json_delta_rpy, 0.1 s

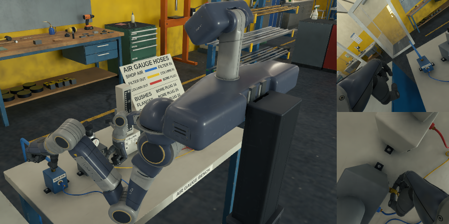R 587 37 35, 9 76 -65, -7 -64 -76, 1, tips 16 35 105, 19 57 107, 7 45 63, -10 42 56, -22 42 51. L 466 360 273, 25 5 -97, -95 -17 -26, 12, tips 17 -28 107, 18 -66 108, 7 -44 74, -10 -40 66, -21 -39 59. Base. Camera -361 689 850, 60 -68 -43, -75 -67 1

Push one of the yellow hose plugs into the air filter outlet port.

{"right": {"position": {"x": 3.9, "y": 0.1, "z": -0.5}, "grip": 0.00}, "left": {"grip": 0.12}, "base": {"forward": -0.3, "left": -0.1, "turn_left": 0.0}}
